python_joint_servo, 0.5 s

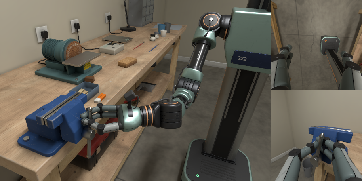R joints 37 5 71 -74 -58 154, 722 -478 252, 54 -84 0, -84 -54 7, 0, tips 0 -2 143, 12 6 146, -12 4 145. L joints 19 142 129 -37 78 -66, 313 326 389, 0 0 -100, 0 -100 0, 126, tips 0 75 145, 12 -74 147, -12 -74 147. Torso joints 592. Camera 1059 -210 577, -82 -32 -48, -38 92 4
right.servo_j([0.645, 0.093, 1.240, -1.289, -1.004, 2.696])
right.gripper.move(0.000)
right.move_thumb(0.000, -0.002, 0.143)
right.move_index(0.012, 0.006, 0.146)
right.move_middle(-0.012, 0.004, 0.145)
left.servo_j([0.333, 2.470, 2.252, -0.644, 1.354, -1.159])
left.gripper.move(0.126)
left.move_thumb(0.000, 0.075, 0.145)
left.move_index(0.012, -0.074, 0.147)
left.move_middle(-0.012, -0.074, 0.147)
torso.move(0.592)

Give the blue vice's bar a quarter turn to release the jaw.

right.servo_j([0.660, 0.082, 1.211, -1.309, -1.003, 2.652])
right.move_thumb(0.000, 0.006, 0.139)
right.move_index(0.012, -0.004, 0.142)
right.move_middle(-0.012, -0.006, 0.141)
left.servo_j([0.332, 2.463, 2.250, -0.649, 1.358, -1.156])
